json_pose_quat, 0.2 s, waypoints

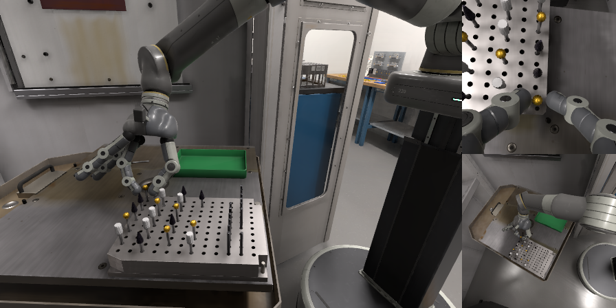R 799 -130 78, 27 42 -86, 90 -43 8, 15, tips 0 -20 176, 30 125 157, 0 18 178, -30 125 157. Base. Camera 806 362 359, -36 -84 -41, -92 40 0
{"arm": {"position": [0.799, -0.130, 0.078], "rotation": [0.107, -0.811, -0.523, -0.239], "gripper": 0.015, "thumb": [0.000, -0.020, 0.176], "index": [0.030, 0.125, 0.157], "middle": [0.000, 0.018, 0.178], "ring": [-0.030, 0.125, 0.157]}, "base": [0.000, 0.000, 0.000]}

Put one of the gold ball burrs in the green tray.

{"arm": {"position": [0.799, -0.130, 0.073], "rotation": [0.106, -0.810, -0.526, -0.238], "gripper": 0.001, "thumb": [0.000, -0.013, 0.176], "middle": [0.000, 0.010, 0.178], "ring": [-0.030, 0.124, 0.158]}}
